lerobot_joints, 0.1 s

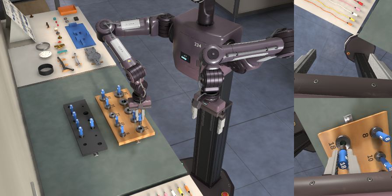R joints 91 40 -114 122 -69 -12 115, 348 -139 91, 0 0 -100, 82 -57 0, 17. L joints 162 47 -147 108 -84 41 130, 428 323 400, 0 0 -100, 0 -100 0, 110. Torso joints 879. Base. Camera 1320 921 1350, -55 -56 -62, -71 70 -1
{"right_j1.pos": 91.0, "right_j2.pos": 40.1, "right_j3.pos": -114.2, "right_j4.pos": 122.2, "right_j5.pos": -69.4, "right_j6.pos": -11.9, "right_j7.pos": 114.6, "right_grip.pos": 16, "left_j1.pos": 162.0, "left_j2.pos": 47.2, "left_j3.pos": -146.7, "left_j4.pos": 107.8, "left_j5.pos": -84.0, "left_j6.pos": 40.7, "left_j7.pos": 129.5, "left_grip.pos": 100, "t1.pos": 878.6, "forward.pos": 0.0, "left.pos": 0.0, "turn_left.pos": 0.0}

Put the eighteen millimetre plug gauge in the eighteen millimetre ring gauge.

{"right_j1.pos": 90.1, "right_j2.pos": 39.6, "right_j3.pos": -114.5, "right_j4.pos": 121.3, "right_j5.pos": -68.8, "right_j6.pos": -12.5, "right_j7.pos": 114.2, "right_grip.pos": 0, "left_j1.pos": 162.0, "left_j2.pos": 47.2, "left_j3.pos": -146.7, "left_j4.pos": 107.8, "left_j5.pos": -84.0, "left_j6.pos": 40.7, "left_j7.pos": 129.5, "left_grip.pos": 100, "t1.pos": 878.5, "forward.pos": 0.1, "left.pos": 0.0, "turn_left.pos": 0.0}
